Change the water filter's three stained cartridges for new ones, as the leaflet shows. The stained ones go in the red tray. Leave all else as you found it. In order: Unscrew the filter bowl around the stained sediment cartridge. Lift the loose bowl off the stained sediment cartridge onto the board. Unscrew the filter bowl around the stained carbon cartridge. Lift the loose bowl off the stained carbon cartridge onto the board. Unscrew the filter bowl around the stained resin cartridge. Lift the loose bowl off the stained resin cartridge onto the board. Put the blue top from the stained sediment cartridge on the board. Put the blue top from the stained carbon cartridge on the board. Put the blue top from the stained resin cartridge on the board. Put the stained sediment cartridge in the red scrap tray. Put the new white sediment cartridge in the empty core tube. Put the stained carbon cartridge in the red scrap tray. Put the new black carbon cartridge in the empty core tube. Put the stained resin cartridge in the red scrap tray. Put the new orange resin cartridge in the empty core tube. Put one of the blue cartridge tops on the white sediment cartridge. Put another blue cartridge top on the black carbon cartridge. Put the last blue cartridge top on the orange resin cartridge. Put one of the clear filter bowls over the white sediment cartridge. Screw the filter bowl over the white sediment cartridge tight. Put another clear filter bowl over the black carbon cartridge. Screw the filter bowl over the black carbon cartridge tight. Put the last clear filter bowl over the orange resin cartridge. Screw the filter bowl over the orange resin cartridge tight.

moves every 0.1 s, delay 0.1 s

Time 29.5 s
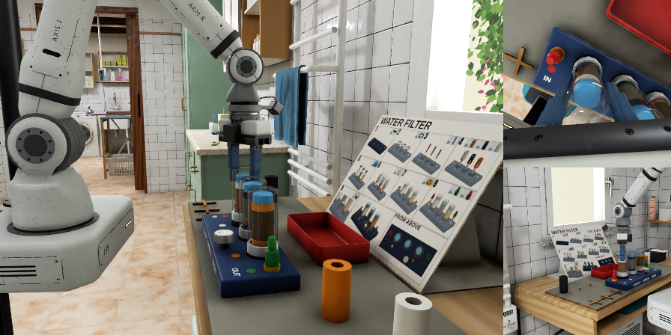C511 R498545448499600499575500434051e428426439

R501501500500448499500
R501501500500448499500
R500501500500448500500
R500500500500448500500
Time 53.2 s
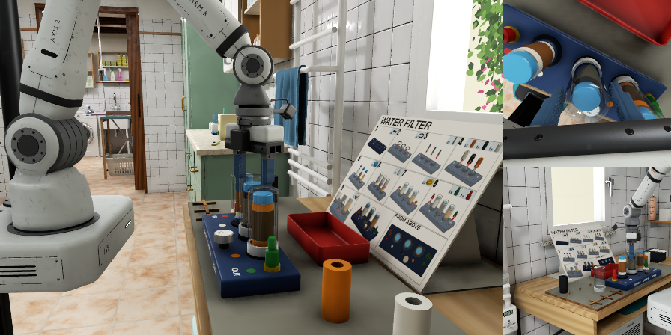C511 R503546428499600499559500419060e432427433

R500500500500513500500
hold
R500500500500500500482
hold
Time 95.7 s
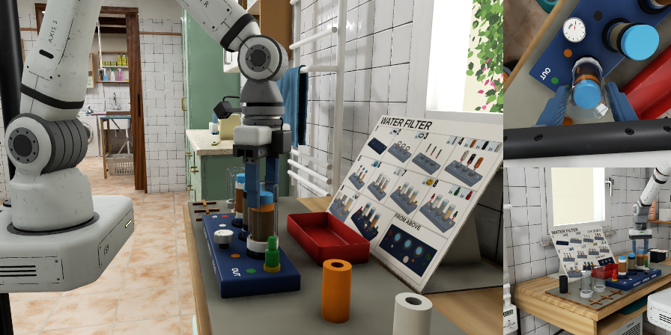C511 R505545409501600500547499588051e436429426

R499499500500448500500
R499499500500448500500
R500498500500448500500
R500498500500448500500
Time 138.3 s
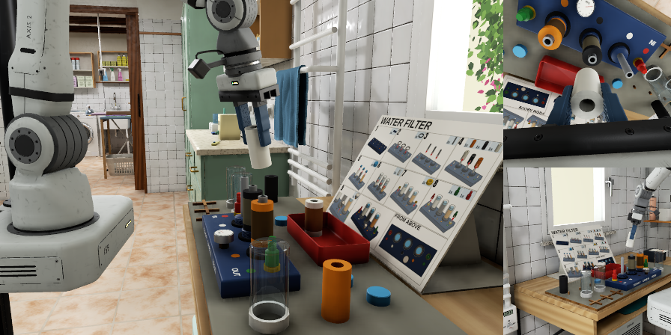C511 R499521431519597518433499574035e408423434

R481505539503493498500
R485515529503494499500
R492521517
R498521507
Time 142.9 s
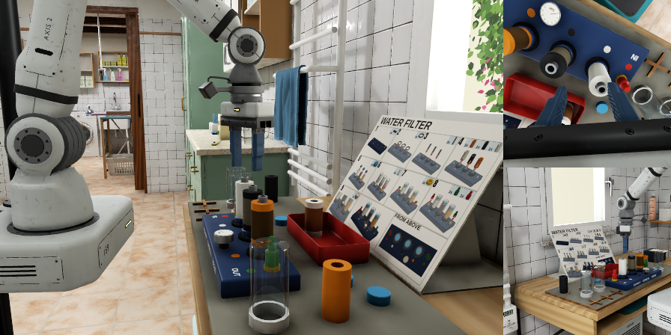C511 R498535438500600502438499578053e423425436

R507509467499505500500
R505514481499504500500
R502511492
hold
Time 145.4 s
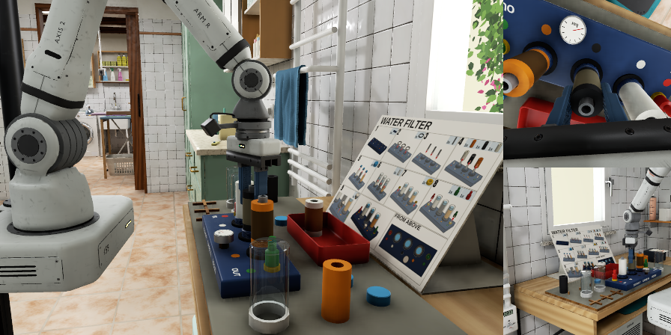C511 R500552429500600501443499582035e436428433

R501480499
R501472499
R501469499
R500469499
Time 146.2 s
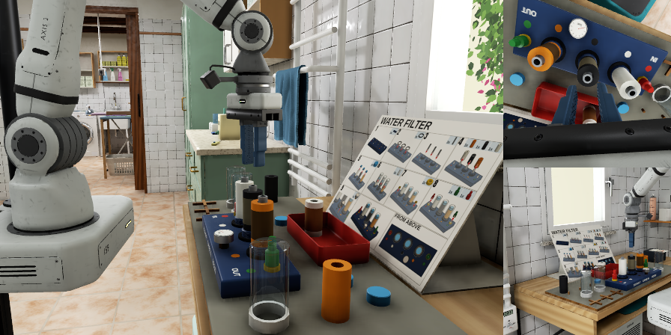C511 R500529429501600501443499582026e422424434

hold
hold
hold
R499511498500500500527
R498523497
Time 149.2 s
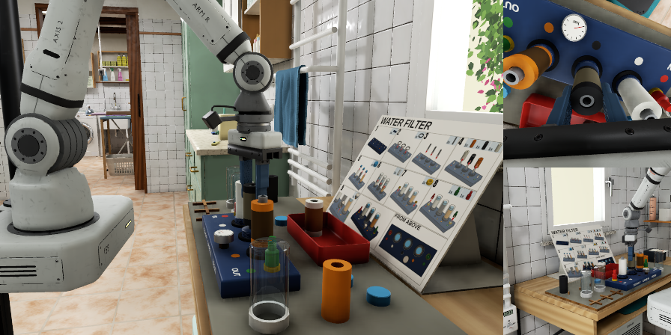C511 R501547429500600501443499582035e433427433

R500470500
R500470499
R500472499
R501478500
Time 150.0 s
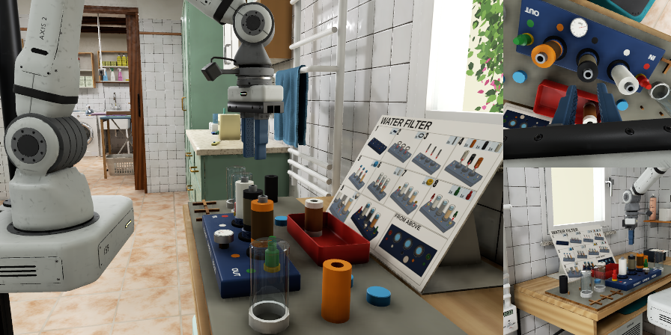C511 R501528428500600501443499582026e422425434

R499511500500500500527
R499522500
R498527500
R498525499
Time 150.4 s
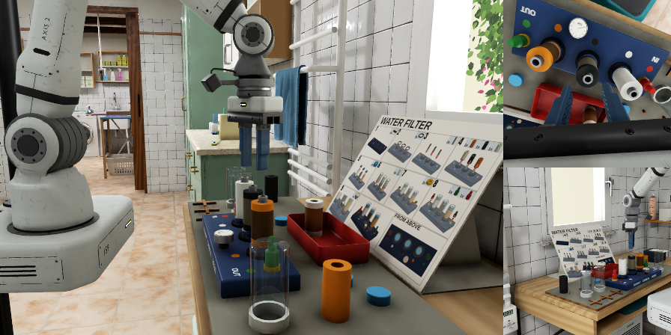C511 R501535428500600501443499582043e424425434

R498515499
R499505499
hold
hold
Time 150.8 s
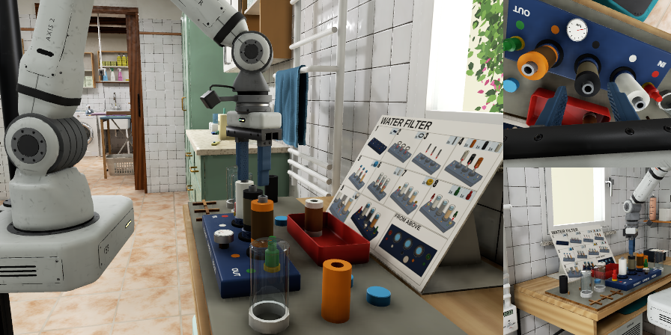C511 R500540428500600501443499582053e428426433

R500512501
R500523501
R500528501
R499524501
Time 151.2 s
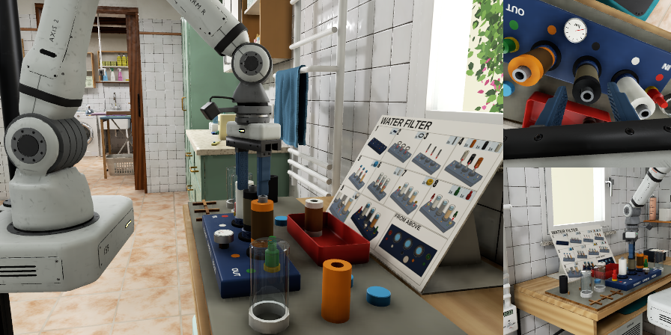C511 R500546428500600501443499582053e431427433

R499514500
R499505500
hold
hold
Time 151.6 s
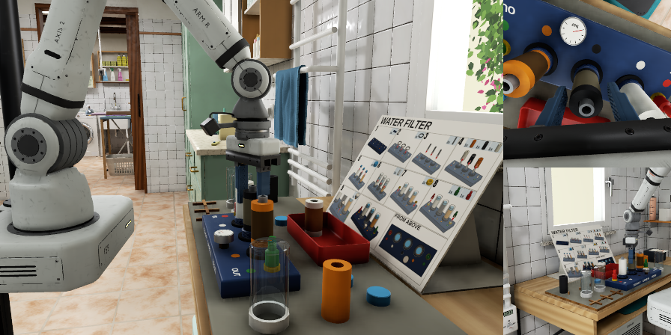C511 R500552428500600501443499582053e436428433

R501500500
R502500499500501500473
hold
R500500500500500500500
hold
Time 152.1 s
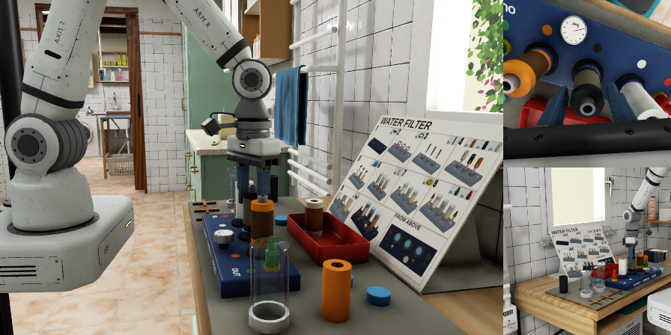C511 R500552428500600501443499582040e436428433

hold
hold
R500498500
R500490500
R500480500
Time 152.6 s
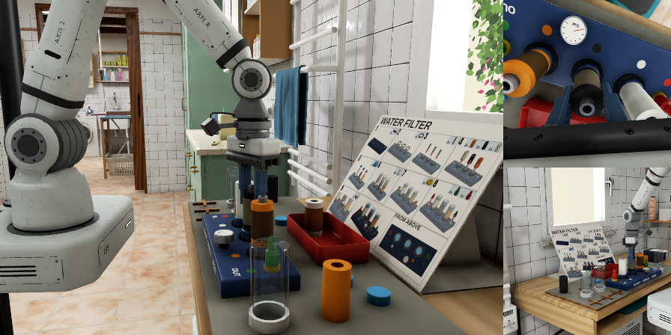C511 R500551428500600501443499582035e435428433

R500473500
R500470500
R501469500
R500469500
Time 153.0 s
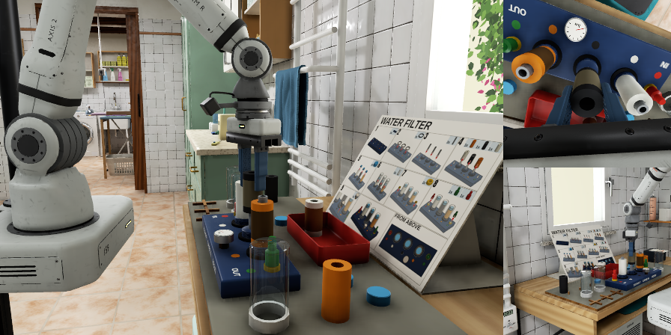C511 R500541428500600501443499582035e429426433

R500472500
R500477500
R501486500
hold
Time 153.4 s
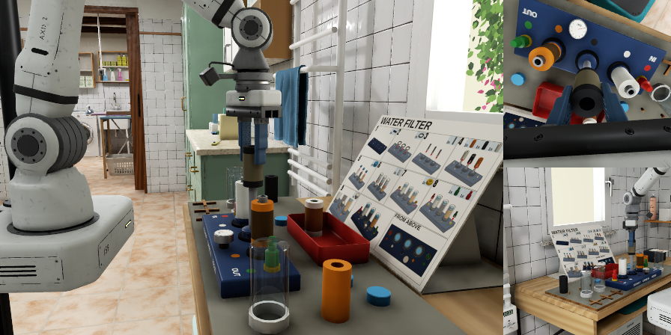C511 R500528428501600501443499582035e421424434

hold
hold
R506494501500497500500
R514490503500494500500
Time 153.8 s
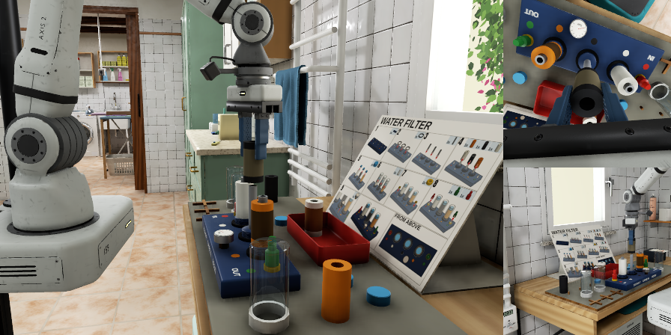C511 R501527428500600501442499581035e422424434

R528495506500490500500
R540504508500487500500
R547512509500486500500
R548516509500486500500
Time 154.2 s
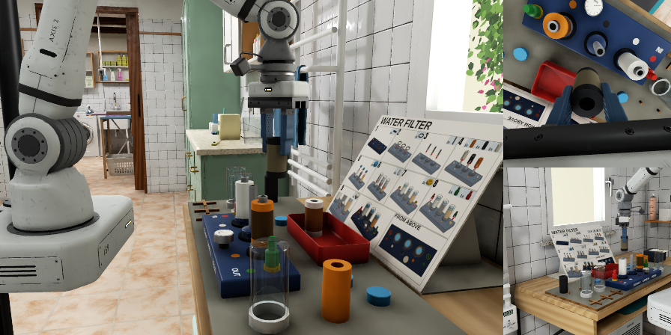C511 R516528431499600501429499570035e435428434

R546520509500486499500
R542523510501486499500
R532525509501488499500
R520523506500492499500
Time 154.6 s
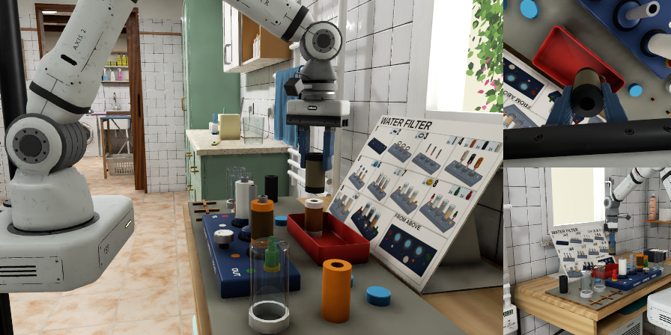C511 R532536435499600502417498556035e450435435

R509514502500496499500
hold
R500499500
hold
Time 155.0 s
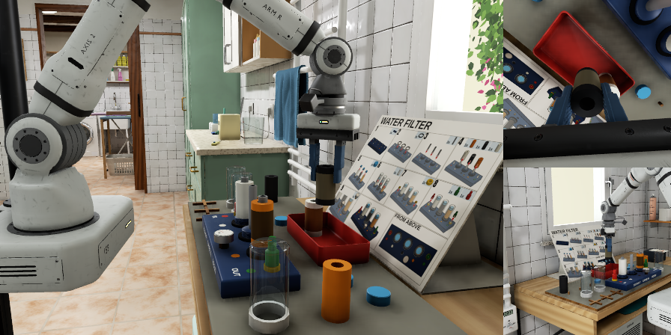C511 R536541436500600502414499552035e456438435

hold
hold
R500511500
R500523500
R502530499
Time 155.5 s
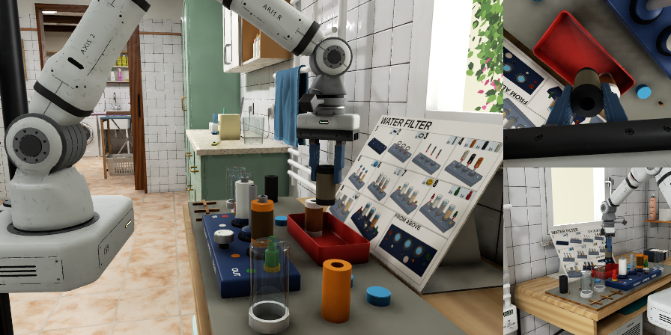C511 R536543436500600502414499552035e457439435

R503531499
R502531500
R502529501
R500522501
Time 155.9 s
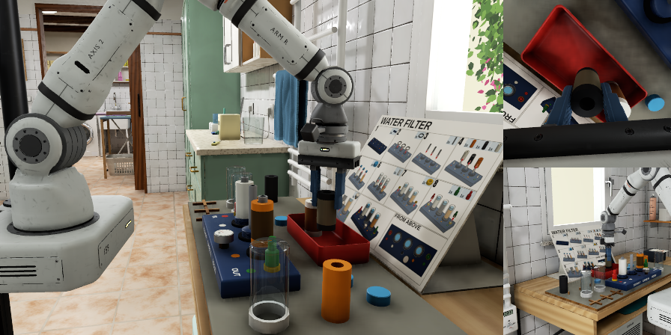C511 R537556436500600502414499552035e464444435

R499515501
R499507500
R499503500
hold
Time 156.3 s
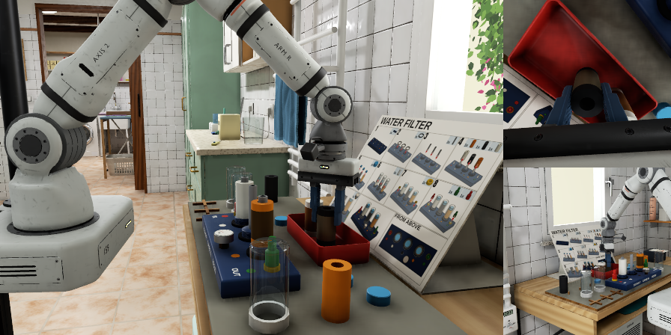C511 R537563436500600502414499552035e467446436

hold
R499502500500500501514
hold
hold
hold
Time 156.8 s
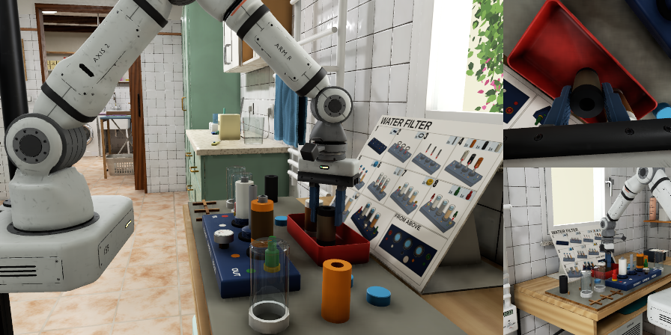C511 R537563436499600502414499552043e467446436

R500500500
hold
R500493500
R500481500
R499469502
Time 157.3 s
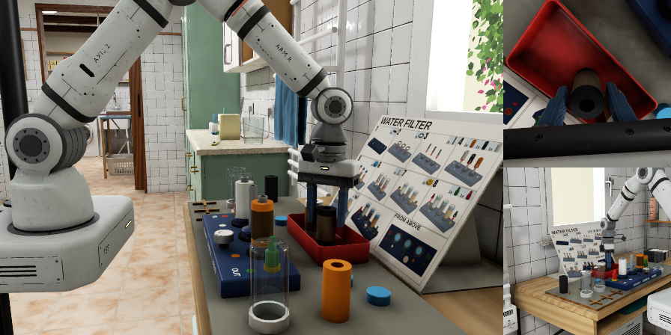C511 R537563436499600502414498552049e467446436

R497461505
R495462513500499500504
R492468525500496500500
R490478537500493500500
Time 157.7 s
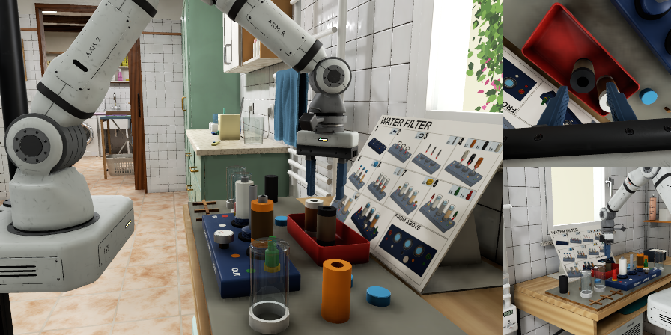C511 R536546440500600502414499551053e457439438

R488487547500491500500
R486496553500490500500
R486503555500489500500
R486506555500489500500
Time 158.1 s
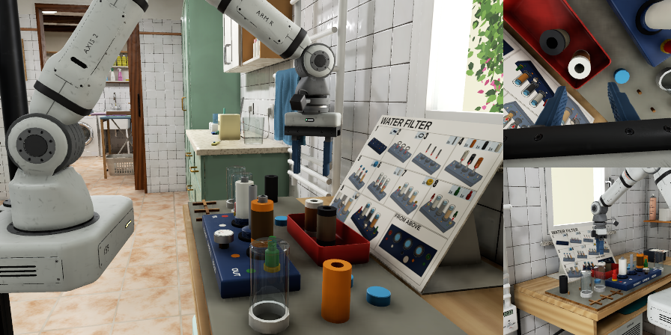C511 R530542460500600501408499538053e453437446

R486505554501489500500
R485505554501488500500
R485506554500488500500
R486507555500489501500
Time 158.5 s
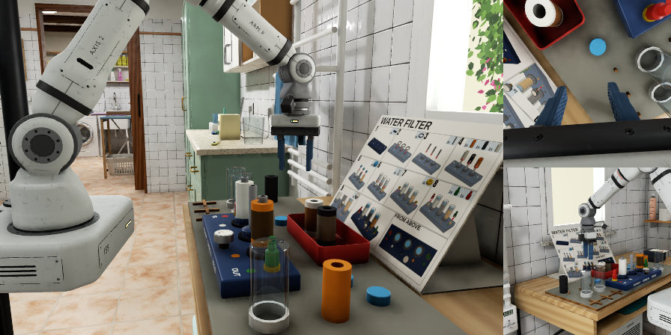C511 R524544483500600501402500522053e452438456

R485506555501489501500
R485507554501489500500
R485510554501489500500
R488513546501490500500
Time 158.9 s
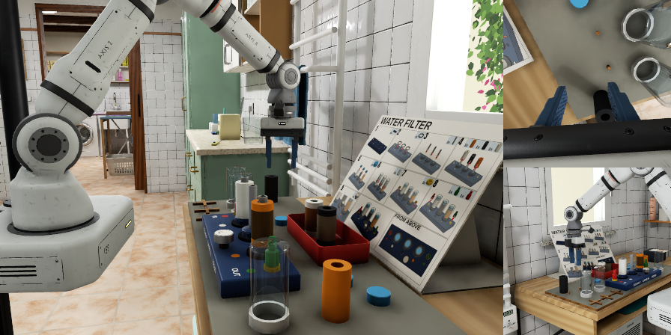C511 R519547504499600501400499508053e452441464

R491516533501492500500
R495513518501495500500
R498506507500498500500
hold
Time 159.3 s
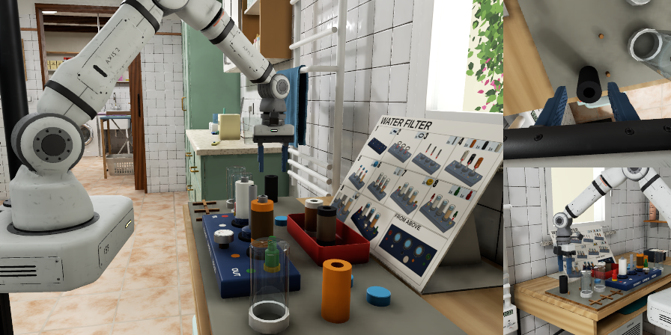C511 R515553518499600501400499496053e453445473

hold
R500500500
R500505502
R499513507
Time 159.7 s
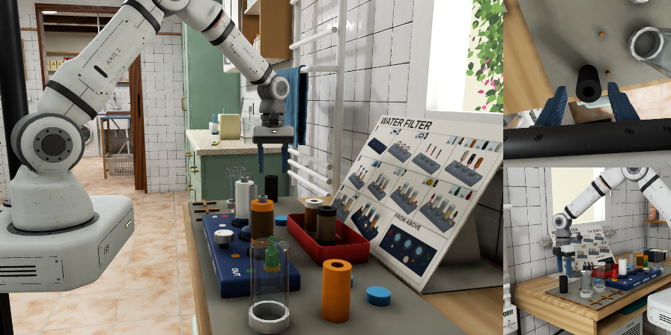C511 R515553519499600501400499496053e453445473

R499521508
R500527505
R501523501
R500511500
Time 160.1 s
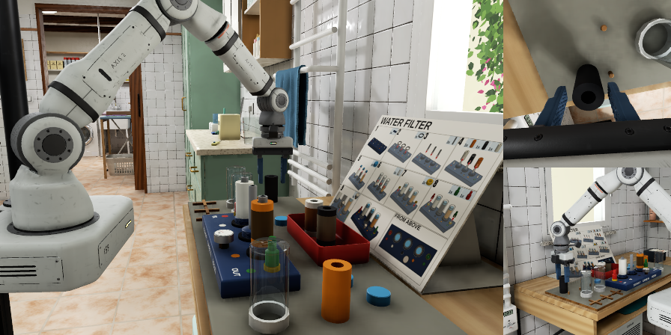C511 R514563521499600501400499496053e456449477

hold
hold
R500500500500500500473
hold
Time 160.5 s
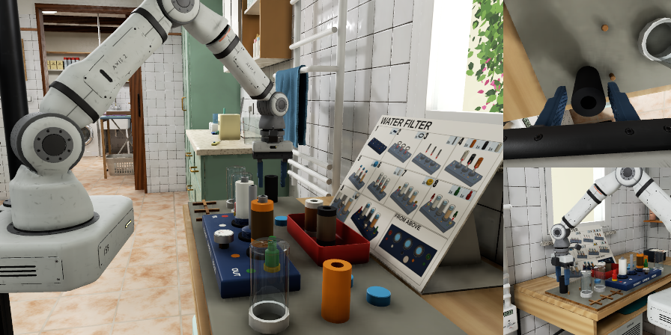C511 R514564521499600501400499496053e457450477

hold
hold
hold
hold
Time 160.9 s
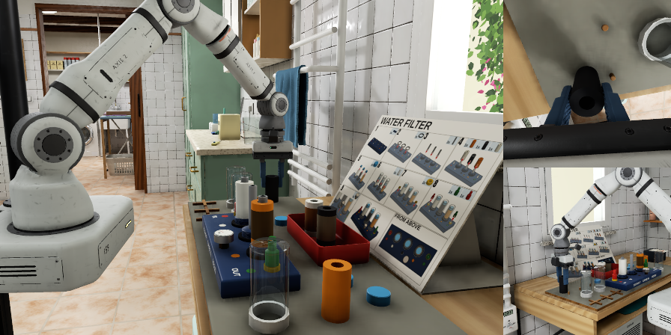C511 R514564521499600501400499496037e457450477

R500494499
R499484499
R499476499
R499475500
R500481500
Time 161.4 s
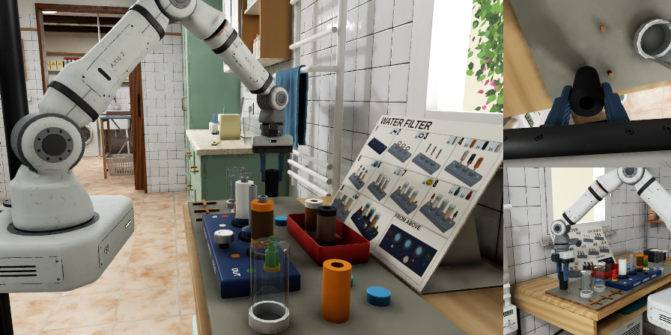C511 R514558521499600501400499496037e455448476

R500491500
hold
hold
hold
